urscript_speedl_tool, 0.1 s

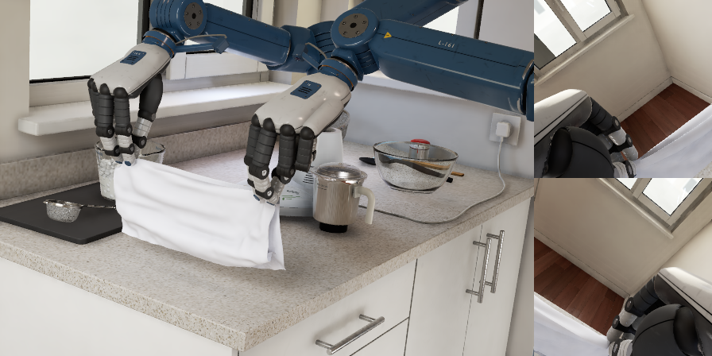R -219 339 1458, -3 100 -5, -59 -6 -80, 0, tips 21 56 178, 33 72 178, 9 72 179, -14 61 80, -31 60 72. L 34 339 1281, -10 99 1, 67 6 74, 0, tips 22 -60 175, 33 -77 178, 8 -76 177, -15 -61 80, -31 -59 73. Camera 532, 2 24 97, 100 -8 0

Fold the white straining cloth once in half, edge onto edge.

speedl(in_tool([0.008, 0.077, 0.000, 0.00, 0.00, 0.00]), a=5) # right
rq_move(255) # right
set_thumb([0.000, 0.000, 0.000]) # right
set_index([0.000, 0.000, 0.000]) # right
set_middle([0.000, 0.000, 0.000]) # right
set_ring([0.000, 0.000, 0.000]) # right
set_little([0.000, 0.000, 0.000]) # right
speedl(in_tool([-0.019, -0.085, -0.006, 0.00, 0.00, 0.00]), a=5) # left
rq_move(254) # left
set_thumb([0.000, 0.000, 0.000]) # left
set_index([0.000, 0.000, 0.000]) # left
set_middle([0.000, 0.000, 0.000]) # left
set_ring([0.000, 0.000, 0.000]) # left
set_little([0.000, 0.000, 0.000]) # left
